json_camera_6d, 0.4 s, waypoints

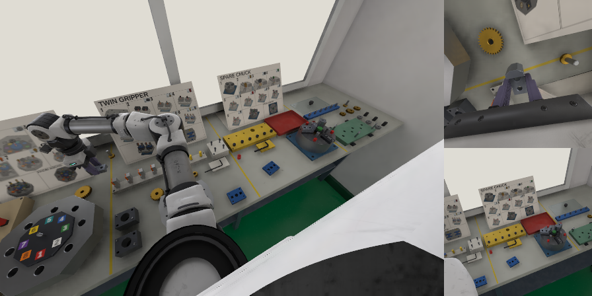R -518 84 611, 0 66 75, -33 -71 62, 30. Base. Head -26 49. Camera 1445, 0 -66 -75
{"arm": {"position": [-0.518, 0.084, 0.611], "rotation": [-0.944, 0.248, -0.218, -0.330, -0.708, 0.624], "gripper": 0.030}, "base": [0.000, 0.000, 0.000], "head": [-0.450, 0.848]}

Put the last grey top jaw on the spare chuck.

{"arm": {"position": [-0.452, 0.030, 0.508], "rotation": [-0.988, 0.116, -0.104, -0.156, -0.743, 0.651], "gripper": 0.000}, "base": [0.000, -0.001, 0.000], "head": [-0.450, 0.849]}
